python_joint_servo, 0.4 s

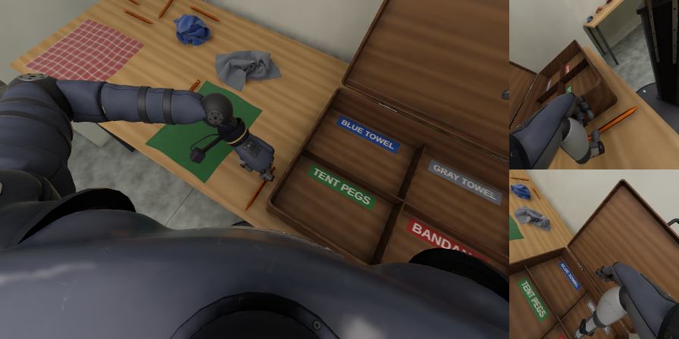R joints 63 109 -30 144 98 -75 44, 326 -333 396, 0 0 -100, 100 0 0, 96, tips 15 -12 123, 21 106 124, 4 106 125, -13 107 122, -28 104 102. L joints 60 43 -93 119 88 -50 -46, 308 40 81, -3 -5 -100, 39 92 -5, 12, tips 17 -28 107, 18 -66 108, 6 -43 74, -10 -40 66, -21 -39 59. Torso joints 755. Base. Head 10 69. Camera 105 10 640, 36 6 -93, 17 -98 0
right.servo_j([1.094, 1.909, -0.518, 2.509, 1.718, -1.300, 0.760])
right.gripper.move(0.096)
right.move_thumb(0.015, -0.012, 0.123)
right.move_index(0.021, 0.106, 0.124)
right.move_middle(0.004, 0.106, 0.125)
right.move_ring(-0.013, 0.107, 0.122)
right.move_little(-0.028, 0.104, 0.102)
left.servo_j([1.052, 0.749, -1.615, 2.074, 1.534, -0.874, -0.805])
left.gripper.move(0.012)
left.move_thumb(0.017, -0.028, 0.107)
left.move_index(0.018, -0.066, 0.108)
left.move_middle(0.006, -0.043, 0.074)
left.move_ring(-0.010, -0.040, 0.066)
left.move_little(-0.021, -0.039, 0.059)
torso.move(0.755)
base.move(0.000, 0.000, 0.000)
head.move(0.174, 1.199)

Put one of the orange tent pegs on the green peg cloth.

right.servo_j([1.095, 1.910, -0.519, 2.508, 1.718, -1.300, 0.758])
left.servo_j([0.965, 0.708, -1.652, 1.959, 1.534, -0.789, -0.924])
left.gripper.move(0.011)
left.move_thumb(0.017, -0.028, 0.106)
left.move_index(0.018, -0.065, 0.107)
left.move_middle(0.006, -0.043, 0.075)
left.move_ring(-0.010, -0.040, 0.067)
left.move_little(-0.021, -0.039, 0.060)
